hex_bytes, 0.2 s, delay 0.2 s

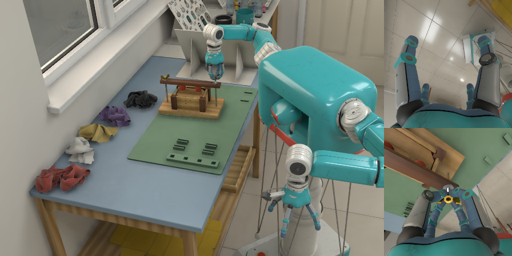R 46 1026 1895, 0 100 0, 86 0 -51, 12, tips 0 -11 124, 11 0 122, 0 15 123, -13 0 123. L 239 1008 976, 0 100 0, -84 0 54, 126, tips 0 73 123, 73 0 123, 0 -73 123, -73 0 123. Base. Camera 1224, -3 57 82, 100 6 0

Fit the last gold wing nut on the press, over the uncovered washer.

7FD7FB80C7FE804648FFF800800800800800800800800800800800800800800800800800800000800800800800800800800800800800800800800800800
